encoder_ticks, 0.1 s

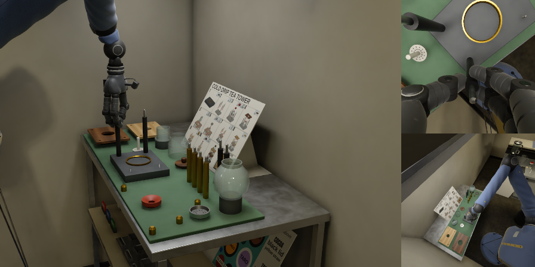R joints 128 17 -118 123 -57 22 -42, 590 16 174, 0 0 -100, -57 -82 0, 2, tips 0 -13 177, 15 11 177, -15 13 178. Torso joints 599. Base. Camera 482 -1605 643, 24 92 -31, 97 -25 1
3503,2239,700,3442,1396,2301,1566,2,0,-13,177,15,11,177,-15,13,178,599,0,0,2048

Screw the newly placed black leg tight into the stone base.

3489,2247,720,3444,1371,2294,1841,0,0,6,168,15,0,172,-15,0,172,599,0,0,2048
